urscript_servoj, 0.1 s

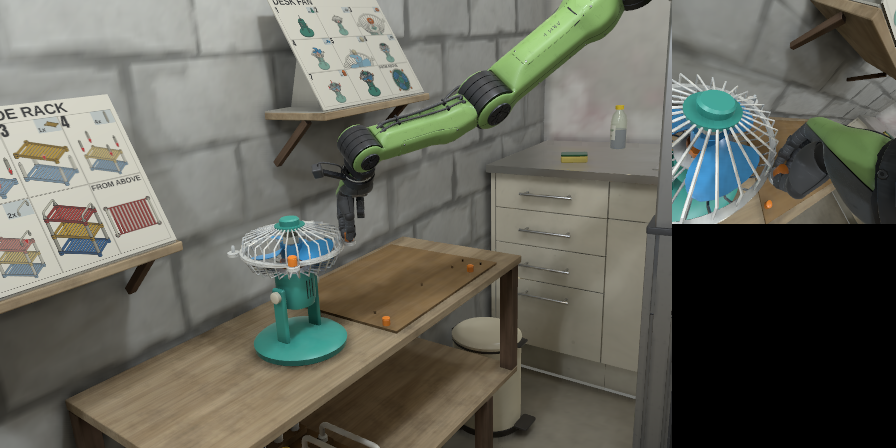R joints 29 41 45 -96 112, 387 -627 243, 0 -3 -100, -75 -66 2, 7, tips 15 36 124, 24 58 125, 6 58 126, -10 43 56. Torso joints 942. Base. Camera 1386 67 613, -78 -57 -27, -57 82 -7
servoj([0.4990, 0.7231, 0.7867, -1.6702, 1.9490])
rq_move(235)
set_thumb([0.015, 0.036, 0.124])
set_index([0.024, 0.058, 0.125])
set_middle([0.006, 0.058, 0.126])
set_ring([-0.010, 0.043, 0.056])
set_torso([0.942])
set_base([0.000, 0.000, 0.0000])

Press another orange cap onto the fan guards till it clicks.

servoj([0.4982, 0.7247, 0.7944, -1.6719, 1.9458])
rq_move(255)
set_thumb([0.016, 0.043, 0.121])
set_index([0.023, 0.053, 0.124])
set_middle([0.006, 0.053, 0.124])
set_ring([-0.010, 0.043, 0.055])
set_base([0.000, 0.000, -0.0006])
